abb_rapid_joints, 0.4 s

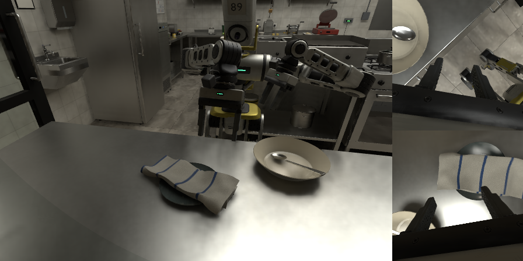R joints 106 -8 -91 27 -93 87 -140, 641 -20 163, 34 -3 -94, -9 -100 0, 81. L joints 84 55 -54 133 -80 93 24, 337 133 143, 23 -34 -91, -82 -57 1, 52. Torso joints 358. Camera 1146 39 453, -85 -20 -48, -22 98 -1
T_ROB_R: MoveAbsJ [106.0,-8.0,-91.1,26.8,-92.9,87.3,-140.4], vmax, fine, tool0;
T_ROB_R: g_MoveTo 80.8;
T_ROB_L: MoveAbsJ [84.3,54.6,-53.6,133.1,-79.7,93.2,24.3], vmax, fine, tool0;
T_ROB_L: g_MoveTo 51.6;
Set_torso [358.5];

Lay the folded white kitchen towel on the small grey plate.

Stop;
